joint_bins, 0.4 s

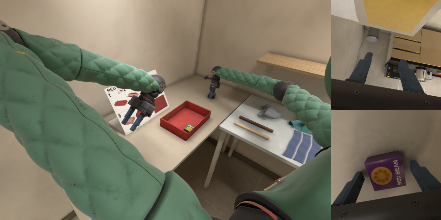R joints 80 42 -86 52 86 -83 -29, 994 -539 22, 0 0 -100, 62 -79 0, 87. L joints 124 34 -130 118 -70 111 1, 611 259 250, -29 71 -64, -93 -37 1, 50. Torso joints 625. Base. Camera 79 349 701, 73 -36 -58, -42 -91 3

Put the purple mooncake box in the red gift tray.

128 129 128 129 127 129 128 182 128 128 128 128 128 128 128 116 128 128 128 128
